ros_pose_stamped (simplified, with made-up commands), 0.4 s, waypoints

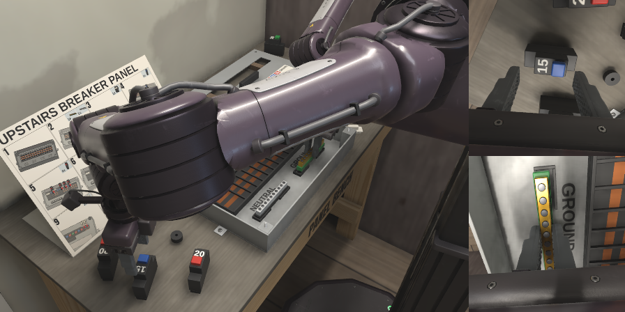R 259 -152 866, 0 0 -100, 98 -17 0, 11. L 443 353 929, 0 0 -100, 32 -95 0, 60. Base. Camera 66 693 1572, 34 -68 -65, -90 -44 -1
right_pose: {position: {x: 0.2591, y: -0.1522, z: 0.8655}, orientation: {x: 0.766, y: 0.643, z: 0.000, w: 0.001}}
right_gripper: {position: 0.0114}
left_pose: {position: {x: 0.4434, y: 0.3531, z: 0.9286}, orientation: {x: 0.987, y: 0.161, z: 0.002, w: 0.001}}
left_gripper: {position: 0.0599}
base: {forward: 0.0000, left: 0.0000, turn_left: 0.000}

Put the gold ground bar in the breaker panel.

right_pose: {position: {x: 0.2618, y: -0.1531, z: 0.8575}, orientation: {x: 0.766, y: 0.643, z: 0.000, w: 0.001}}
right_gripper: {position: 0.0002}
left_pose: {position: {x: 0.4435, y: 0.3523, z: 0.9289}, orientation: {x: 0.987, y: 0.163, z: 0.000, w: 0.000}}
base: {forward: -0.0002, left: -0.0004, turn_left: 0.000}
